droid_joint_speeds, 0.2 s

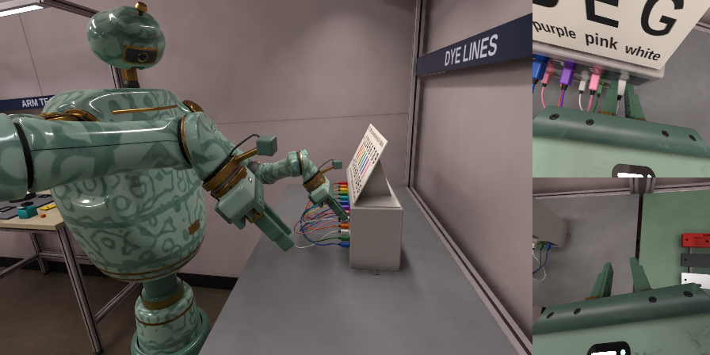R joints 109 67 -107 135 81 -74 82, 445 -232 306, 59 17 -79, 26 -97 -1, 30. L joints 36 28 -40 106 48 -101 74, 545 186 159, 61 1 -79, 0 -100 -1, 13. Torso joints 438. Base. Camera 531 -637 528, -25 93 -28, 97 23 -8

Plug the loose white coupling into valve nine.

[0.00, 0.00, 0.00, 0.01, 0.00, 0.00, 0.01, 0.73, 0.00, 0.00, 0.00, 0.00, 0.00, -0.01, 0.01, 0.73, 0.000, 0.000, 0.000, 0.00]
